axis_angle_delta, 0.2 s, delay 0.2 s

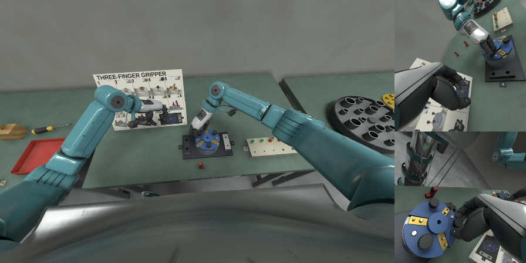R 428 -44 102, 1 0 -100, -52 85 -1, 25, tips 15 27 124, 23 67 125, 6 66 125. L 466 139 171, 0 0 -100, -65 76 0, 30, tips 15 -24 124, 24 -70 125, 6 -69 125. Base. Camera 96 -6 650, 53 -4 -85, -8 -100 0

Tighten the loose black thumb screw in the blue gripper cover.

right position: 0.0 0.1 0.1; rotation: 0.00 0.00 1.00 42.5; gripper: 1.6; thumb: 0.0 0.5 0.0; index: 0.0 -0.4 0.0; middle: 0.0 -0.4 0.0
left position: 0.0 0.0 0.0; rotation: -0.99 0.09 -0.14 0.1; thumb: 0.0 0.0 0.0; index: 0.0 0.0 0.0; middle: 0.0 -0.1 0.0
